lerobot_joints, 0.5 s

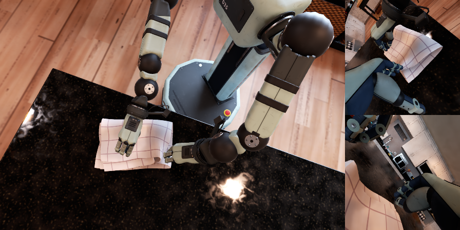R joints 91 -18 71 44 10 15 -74, 633 272 976, 44 36 -82, 56 60 57, 0, tips 12 36 102, 19 44 105, 3 40 105, -11 43 102. L joints 148 10 -34 102 -37 -26 -39, 481 356 1002, -18 9 -98, -86 47 20, 81, tips 13 10 103, 18 -88 105, 3 -89 105, -10 -90 102. Torso joints 713. Camera 664 410 1765, -25 -22 -94, -89 44 13
{"right_j1.pos": 90.6, "right_j2.pos": -18.3, "right_j3.pos": 71.1, "right_j4.pos": 44.4, "right_j5.pos": 10.3, "right_j6.pos": 14.8, "right_j7.pos": -73.6, "right_grip.pos": 0, "right_thumb_x.pos": 12.2, "right_thumb_y.pos": 35.7, "right_thumb_z.pos": 102.1, "right_index_x.pos": 18.6, "right_index_y.pos": 44.2, "right_index_z.pos": 105.3, "right_middle_x.pos": 3.0, "right_middle_y.pos": 40.3, "right_middle_z.pos": 104.6, "right_ring_x.pos": -10.8, "right_ring_y.pos": 42.6, "right_ring_z.pos": 101.9, "left_j1.pos": 147.8, "left_j2.pos": 10.0, "left_j3.pos": -34.2, "left_j4.pos": 102.5, "left_j5.pos": -36.9, "left_j6.pos": -26.4, "left_j7.pos": -39.2, "left_grip.pos": 100, "left_thumb_x.pos": 13.0, "left_thumb_y.pos": 10.3, "left_thumb_z.pos": 103.1, "left_index_x.pos": 18.0, "left_index_y.pos": -87.6, "left_index_z.pos": 104.8, "left_middle_x.pos": 3.4, "left_middle_y.pos": -89.4, "left_middle_z.pos": 105.1, "left_ring_x.pos": -10.1, "left_ring_y.pos": -89.7, "left_ring_z.pos": 101.8, "t1.pos": 713.4}

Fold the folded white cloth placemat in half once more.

{"right_j1.pos": 86.9, "right_j2.pos": -19.7, "right_j3.pos": 68.3, "right_j4.pos": 41.1, "right_j5.pos": 6.9, "right_j6.pos": 14.1, "right_j7.pos": -74.5, "right_grip.pos": 1, "right_thumb_x.pos": 11.9, "right_thumb_y.pos": 34.5, "right_thumb_z.pos": 102.6, "right_index_x.pos": 17.8, "right_index_y.pos": 42.3, "right_index_z.pos": 105.0, "right_middle_x.pos": 2.7, "right_middle_y.pos": 40.4, "right_middle_z.pos": 105.0, "right_ring_x.pos": -10.8, "right_ring_y.pos": 42.5, "right_ring_z.pos": 101.9, "left_j1.pos": 141.7, "left_j2.pos": 11.4, "left_j3.pos": -31.3, "left_j4.pos": 98.9, "left_j5.pos": -35.7, "left_j6.pos": -23.3, "left_j7.pos": -38.5, "left_grip.pos": 99, "left_thumb_x.pos": 13.2, "left_thumb_y.pos": 10.2, "left_thumb_z.pos": 103.1, "left_index_x.pos": 18.0, "left_index_y.pos": -88.9, "left_index_z.pos": 104.7, "left_middle_x.pos": 3.4, "left_middle_y.pos": -89.0, "left_middle_z.pos": 104.7, "left_ring_x.pos": -9.9, "left_ring_y.pos": -90.5, "left_ring_z.pos": 101.9, "t1.pos": 713.4}
